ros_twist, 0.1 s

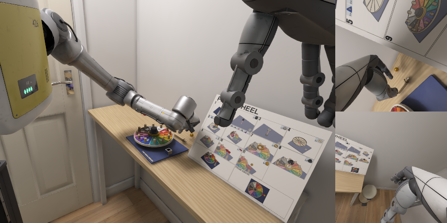R 515 -334 438, 0 0 -100, 100 0 0, 104, tips 9 -10 133, 25 112 135, 7 113 135, -11 113 131. L 605 341 60, -27 49 -83, -88 -48 0, 16, tips 15 -28 134, 16 -73 136, 7 -47 81, -11 -44 72. Base. Camera 359 -524 519, 17 91 -38, 99 -16 5

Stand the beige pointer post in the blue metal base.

right_twist: {linear: {x: 0.000, y: 0.000, z: 0.000}, angular: {x: 0.00, y: 0.00, z: 0.00}}
right_gripper: {position: 0.104}
right_thumb: {thumb_x: 0.000, thumb_y: 0.000, thumb_z: 0.000}
right_index: {index_x: 0.000, index_y: 0.000, index_z: 0.000}
right_middle: {middle_x: 0.000, middle_y: 0.000, middle_z: 0.000}
right_ring: {ring_x: 0.000, ring_y: 0.000, ring_z: 0.000}
left_twist: {linear: {x: 0.001, y: 0.002, z: -0.044}, angular: {x: 0.00, y: 0.00, z: 0.00}}
left_gripper: {position: 0.016}
left_thumb: {thumb_x: 0.000, thumb_y: 0.000, thumb_z: 0.000}
left_index: {index_x: 0.000, index_y: 0.000, index_z: 0.000}
left_middle: {middle_x: 0.000, middle_y: 0.000, middle_z: 0.000}
left_ring: {ring_x: 0.000, ring_y: 0.000, ring_z: 0.000}
cmd_vel: {linear: {x: 0.000, y: 0.000}, angular: {z: 0.00}}
